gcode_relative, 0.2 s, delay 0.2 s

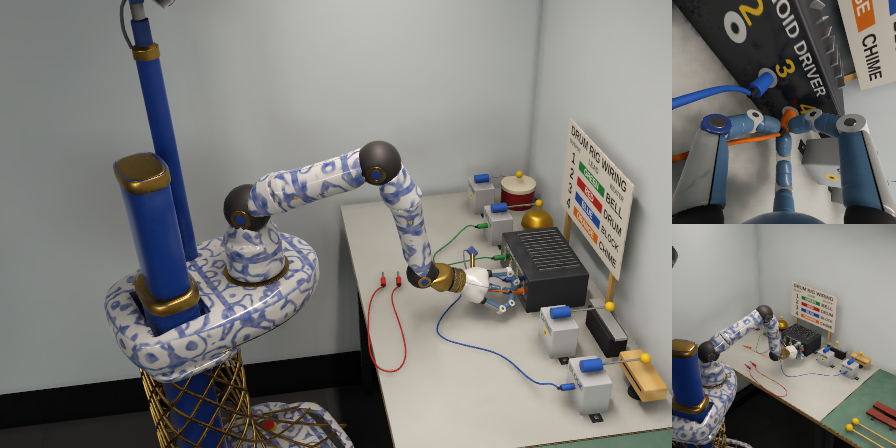R 591 -336 42, 84 -38 -38, -19 -87 45, 10, tips 0 -13 131, 12 7 132, -10 5 131. Base. Camera -484 -1413 1188, 41 75 -53, 86 -51 -6

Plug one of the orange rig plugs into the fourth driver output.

G91 G1 X-4.7 Y1.2 Z-0.9 A0.0 B0.0 C0.0 S0.0
